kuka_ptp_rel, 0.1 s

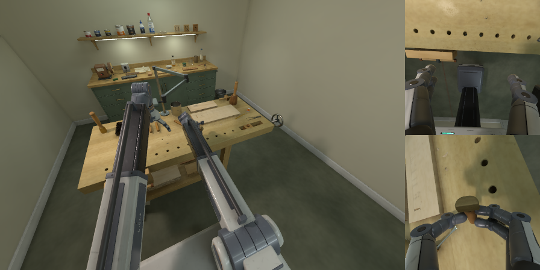R joints 2 87 243 -32 -72 -159, 772 -325 66, 24 -52 -82, -90 19 -38, 11, tips 0 -17 130, 12 11 131, -12 10 130. L joints -17 109 230 0 -109 107, 639 -11 271, 0 0 -100, 0 -100 0, 126, tips 0 75 145, 12 -74 147, -12 -74 147. Torso joints 715. Camera 38 -33 771, 67 -29 -69, -39 -92 0

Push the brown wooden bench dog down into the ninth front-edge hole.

R: PTP_REL {A1 -0.70, A2 -0.69, A3 -3.0, A4 -3.28, A5 0.14, A6 -1.23}
R: GRIP(0.0)
